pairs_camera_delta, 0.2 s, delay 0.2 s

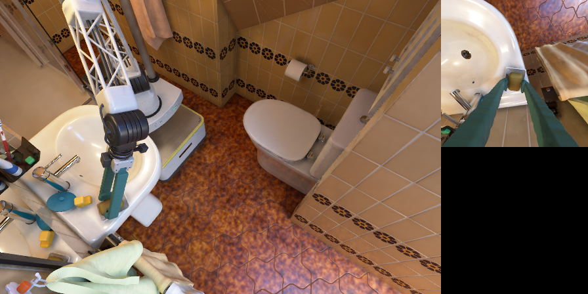R -420 212 949, -40 65 65, 50 75 -43, 52. Camera 952, -3 -48 -88

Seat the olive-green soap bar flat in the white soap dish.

grip=+21
